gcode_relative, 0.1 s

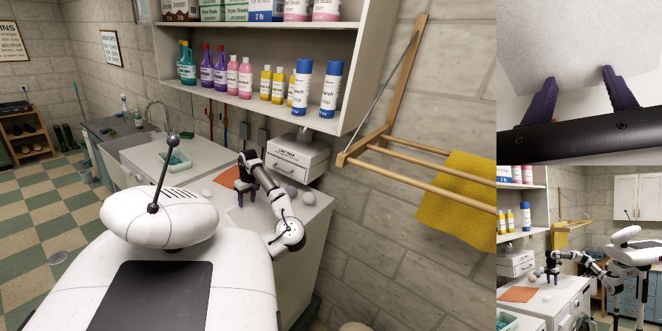R 674 -171 28, 1 1 -100, -59 81 0, 56. Camera -225 -146 702, 88 -3 -48, -1 -100 3

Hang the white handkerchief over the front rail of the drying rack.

G91 G1 X0.8 Y1.1 Z-2.9
